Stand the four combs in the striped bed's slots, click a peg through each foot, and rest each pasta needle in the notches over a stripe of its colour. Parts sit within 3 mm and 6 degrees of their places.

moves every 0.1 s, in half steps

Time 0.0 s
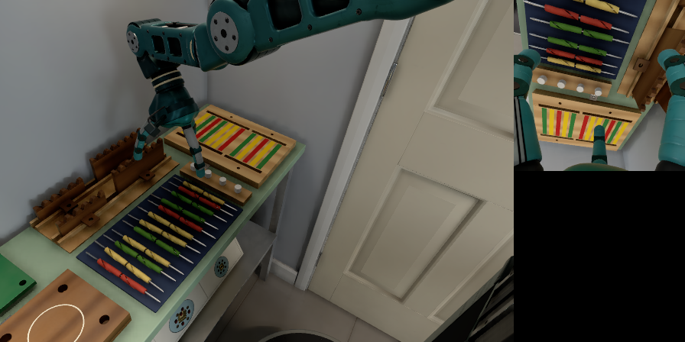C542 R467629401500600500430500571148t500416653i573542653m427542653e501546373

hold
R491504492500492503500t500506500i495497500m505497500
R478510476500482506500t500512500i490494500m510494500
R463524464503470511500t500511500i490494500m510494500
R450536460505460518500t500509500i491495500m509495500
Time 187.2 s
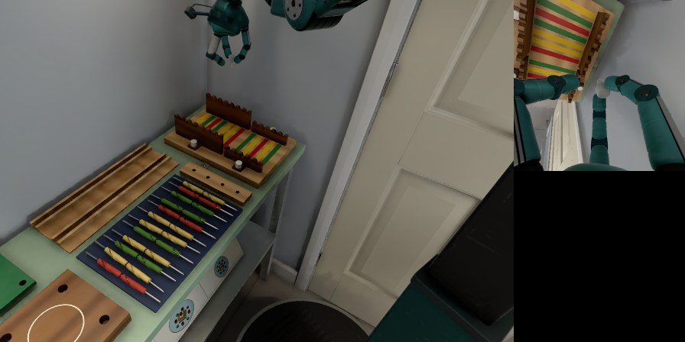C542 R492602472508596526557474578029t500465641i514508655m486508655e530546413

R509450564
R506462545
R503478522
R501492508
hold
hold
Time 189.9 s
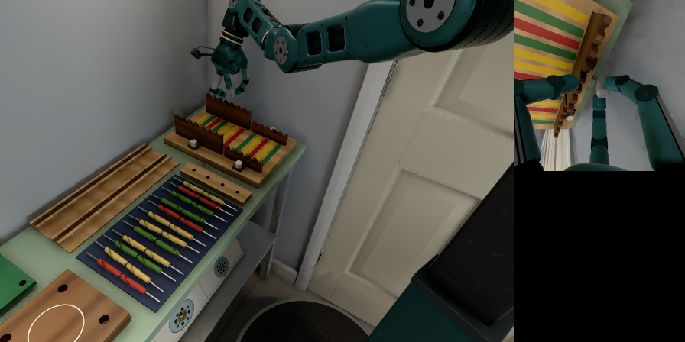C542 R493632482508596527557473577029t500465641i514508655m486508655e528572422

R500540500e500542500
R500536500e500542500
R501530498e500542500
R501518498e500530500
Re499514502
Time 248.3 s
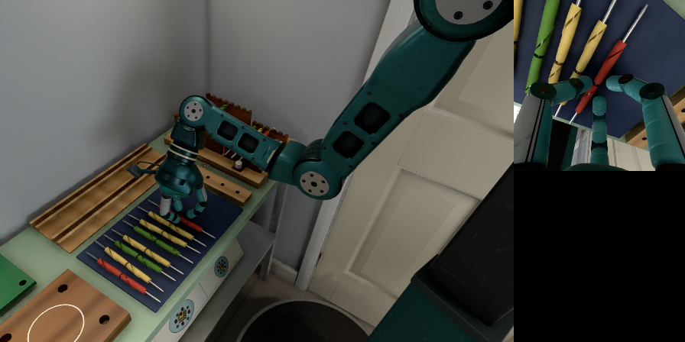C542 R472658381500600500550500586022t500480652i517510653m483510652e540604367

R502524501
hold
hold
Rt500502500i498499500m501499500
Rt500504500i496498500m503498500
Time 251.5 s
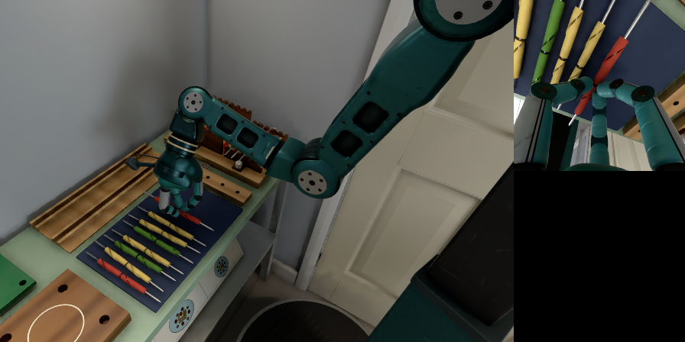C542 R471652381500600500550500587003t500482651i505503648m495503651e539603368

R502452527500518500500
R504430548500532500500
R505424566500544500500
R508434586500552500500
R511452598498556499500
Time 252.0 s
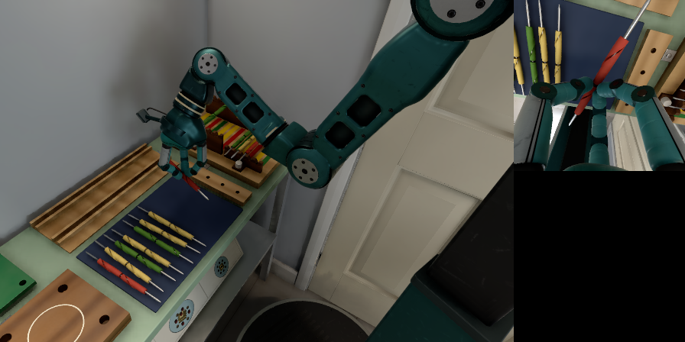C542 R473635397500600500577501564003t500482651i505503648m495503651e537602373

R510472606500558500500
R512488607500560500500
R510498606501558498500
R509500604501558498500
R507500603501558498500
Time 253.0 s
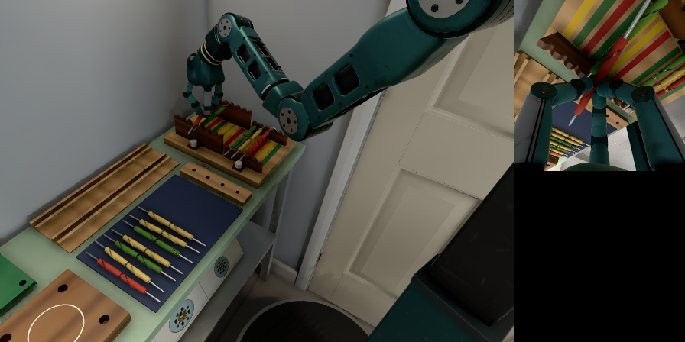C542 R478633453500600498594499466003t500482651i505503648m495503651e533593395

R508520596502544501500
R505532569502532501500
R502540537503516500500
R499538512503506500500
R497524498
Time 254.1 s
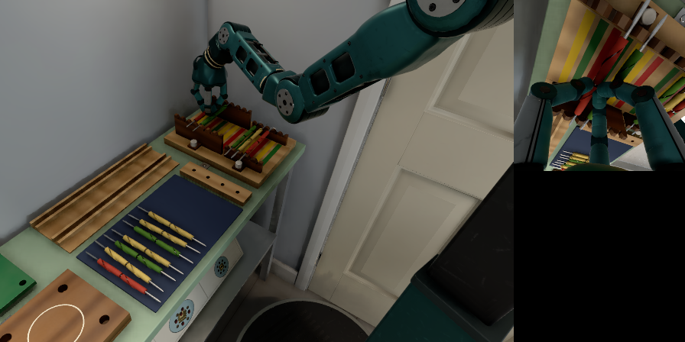C542 R479641465499600499586500448003t500482651i505503648m495503651e531588402

hold
Rt500493500i505503505m494503502
Rt500490500
Rt500488499i505503504m495503501
Rt500494500i505503503m494504502
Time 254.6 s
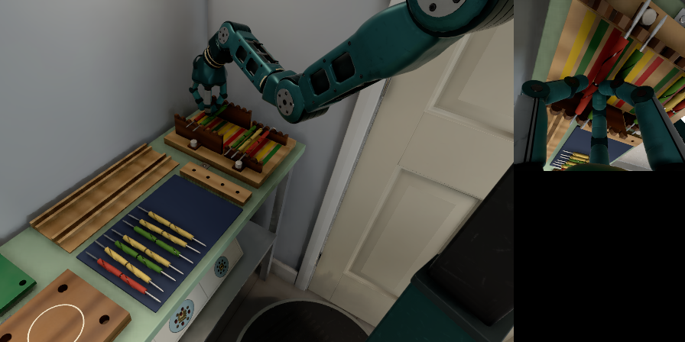C542 R479641465499600499586500448012t500474651i507504651m492504651e531588402

Rt500503500i508504503m492505502
Rt500506500i510506504m490506503
Rt500506500i513507505m488507504
Ri514508506m488507505
R504506498m492505504
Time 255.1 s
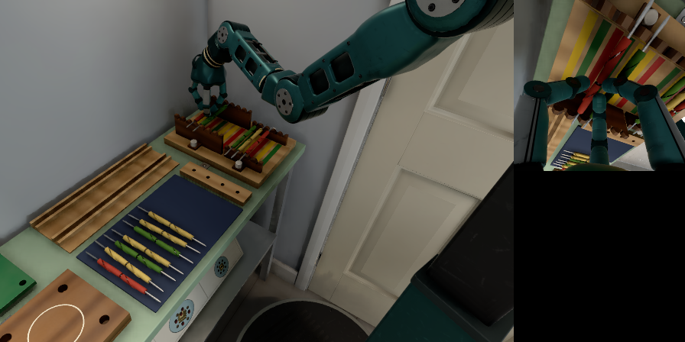C542 R478640465499600499586501448016t500478651i511506652m487507652e531588402

Rm496502503
hold
hold
R507504498
R508498496
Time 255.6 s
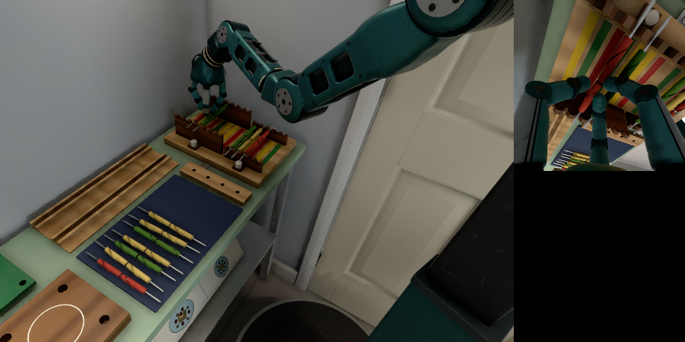C542 R478640465499600499586501449019t500478651i513508654m486508654e531587402

R507486498
R506476499i494497497m507496497
R504466498i490494494m509495495
R501460498t500500501m506497497
R500472500t500499501i497498498m500500499
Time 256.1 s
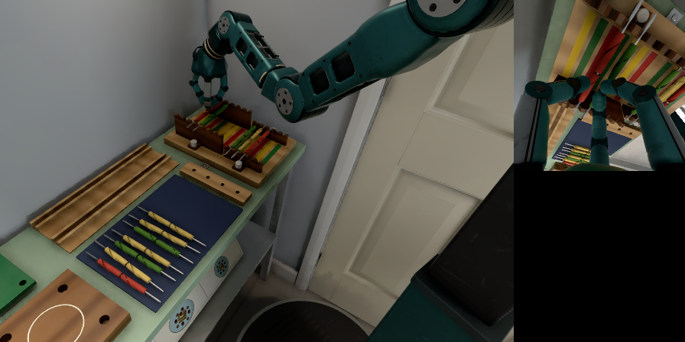C542 R479634465499600499586500448010t500478651i507504650m491505651e531587402

R497488500i502501502m498501501
Rt500499501i503502503
Rt500499501
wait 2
R502500501i501500500
R503500502
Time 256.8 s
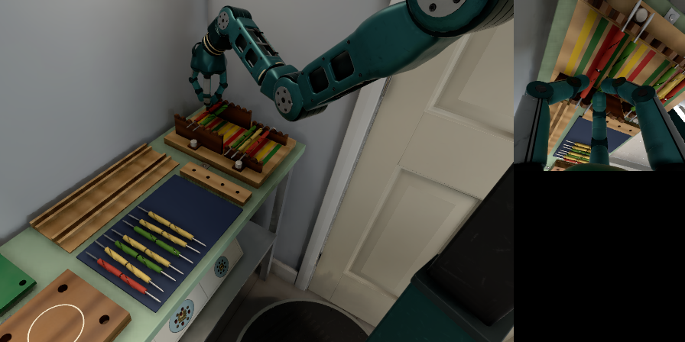C542 R478632465499600499586500448014t500477653i510506653m490506652e530587402

hold
hold
hold
R496498475500488500500t500504500i506504500m494504501
R492498444500476500500
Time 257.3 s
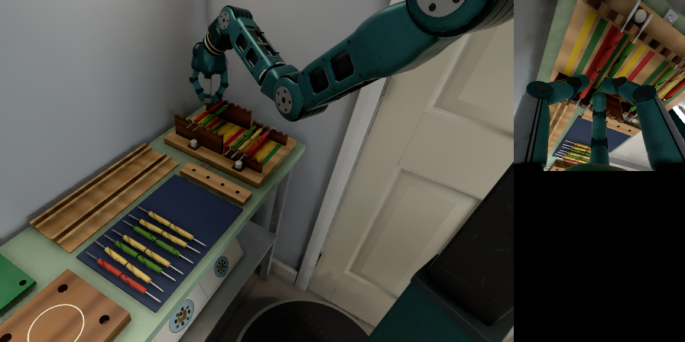C542 R479632465499600499586500449015t500477653i511506653m489506652e531587402

R489508412500462500500m495503500
R488518396500452500500
R484524388500446500500
R483524390500442500500
R484524392500440500500
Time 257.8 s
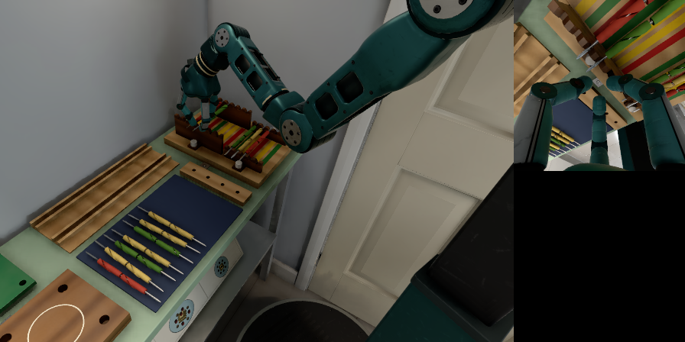C542 R475636438499600500600501490021t500481653i517510653m484509652e534596388

R485522394498440499500
R485522394498440499500
R486522396498440499500
R487522398499440502500
R488522396499440502500
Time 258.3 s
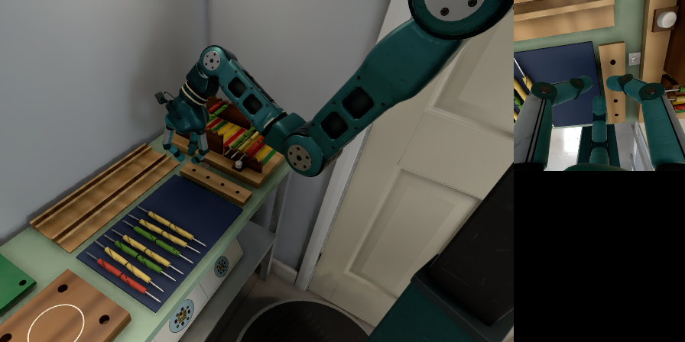C542 R471642411500600500590500543021t500481653i517510653m484509652e536601377

R486522392498440499500
R483520390498442499500
R485522391498446499500
R489524399498450499500
R490524420499462502500
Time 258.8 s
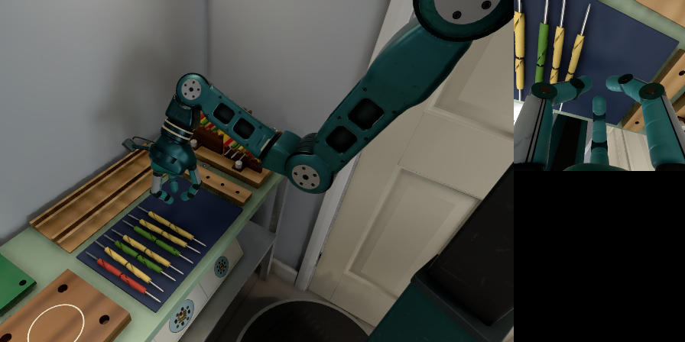C542 R468647384501600501559499581021t500481653i517510653m484509652e536602369

R493524442499476502500
R497516470497488500500
hold
hold
R500500500
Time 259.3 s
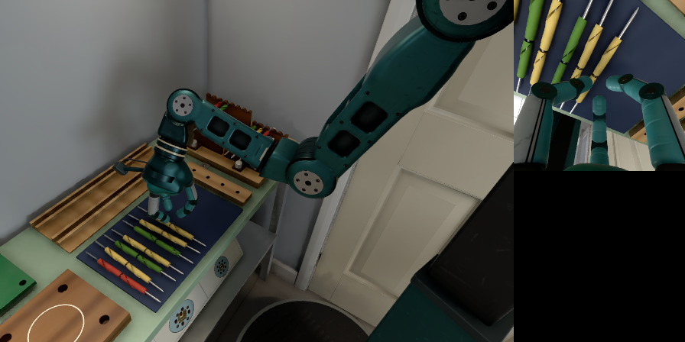C542 R467651376500600500549500587021t500481653i517510653m484509652e536603367

R500504500
R500520500500502500500
R500538500
R500546500502502501500
R500540500502502501500
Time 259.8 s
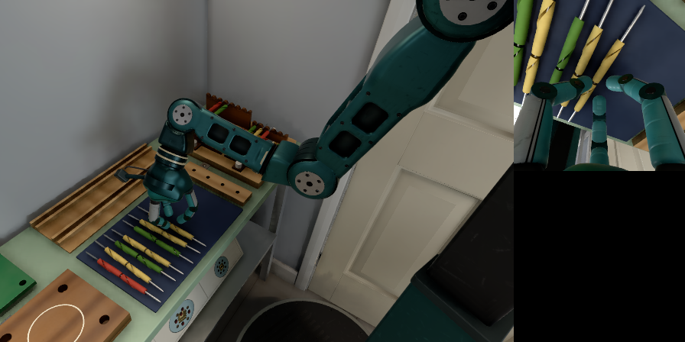C542 R467656376500600500550500587021t500481653i517510653m484509652e537603367

R500522500
R500508500500500500500
hold
hold
Rt500502500i498499500m502499500
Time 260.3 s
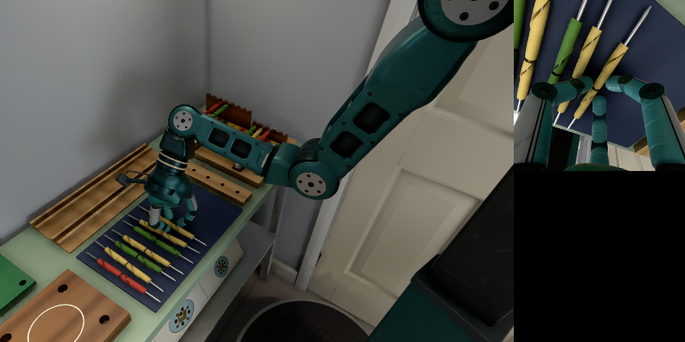C542 R467659376499600500550500586021t500481652i516509652m484509652e537603366

Rt500505500i496498500m504498500
hold
Rt500499500i496498500m504498500
Ri495497500m505497500
hold
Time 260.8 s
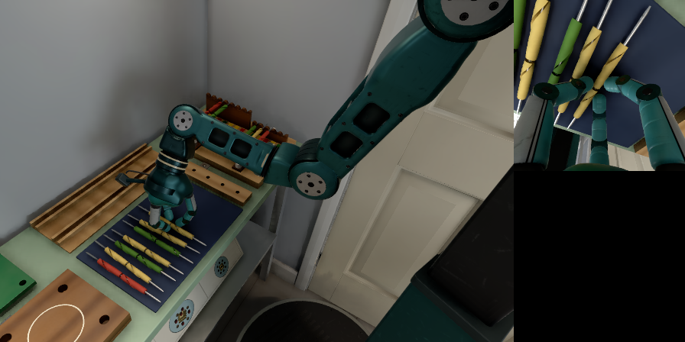C542 R467659376499600500550500586016t500482653i513508653m487508653e537603366

Ri495497500m505497500
Ri495497500m505497500
Ri495497500m501500500
Ri494497499
Rt500503499i497499499m503499499
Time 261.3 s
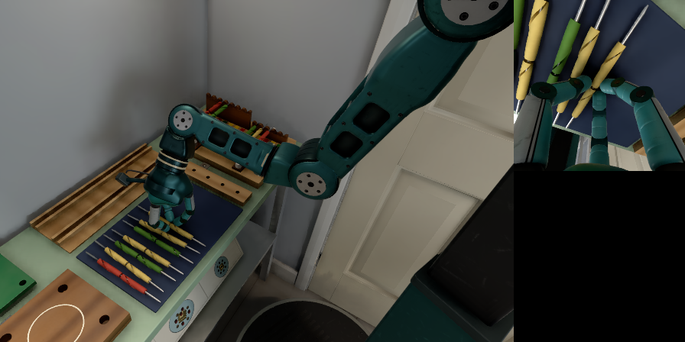C542 R467659376499600501550500586011t500480653i509505653m490506653e537603366

Rt500512495i487493492m514492492
Rt500521489i476486481m525486482
Rt500527485i470483474m529483476
Rm528484476
Ri472484476
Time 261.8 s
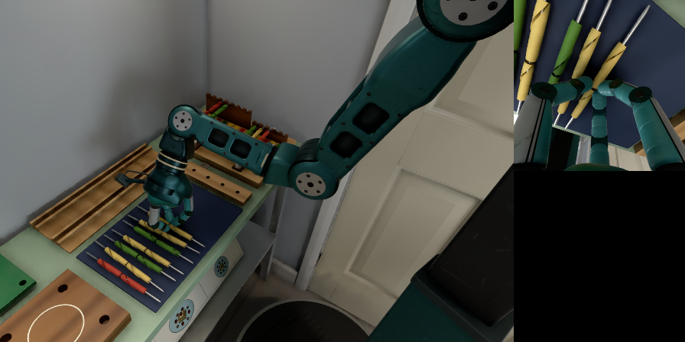C542 R467659376499600500550500586004t500481652i506503651m495503651e537603366

hold
R503502500
R503498500
R503490500
R503480500t500522488i474485479m525486480
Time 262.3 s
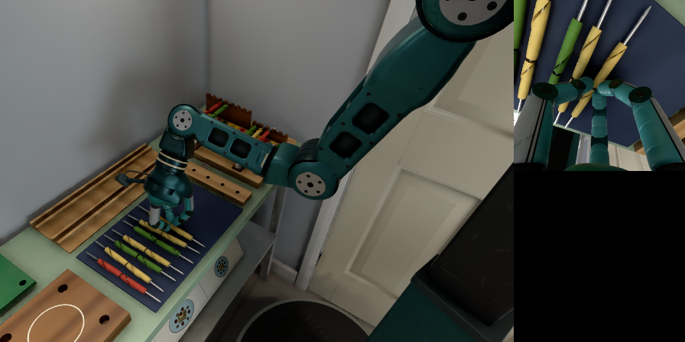C542 R467658376500600500550500586003t500483652i506503651m495503651e537603366

R500468500t500521488i476486480m523486481
R500464500
R499474502
hold
hold
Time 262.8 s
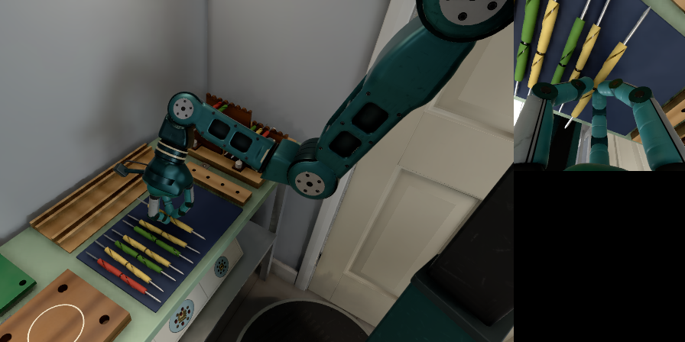C542 R467652376500600500550500586003t500483652i506503651m495503651e537603367

hold
R504476511502508501500
R509452524500518503500
R515432546504530505500
R519430564504542508500
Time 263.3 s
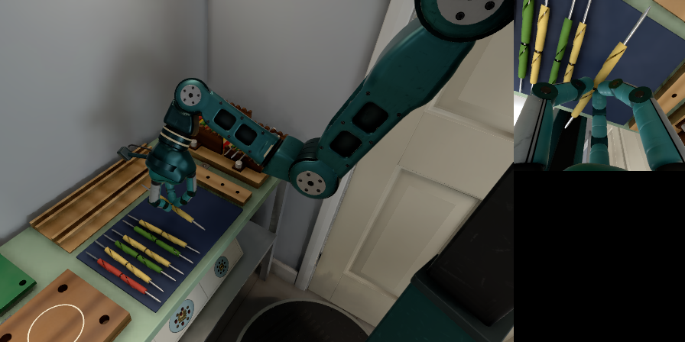C542 R469644381498600501560500580003t500483652i506503651m495503651e538603367

R523438585503550510500
R525454599503556510500
R529476607502558511500
R534492608503556512500
R535502607502556514500
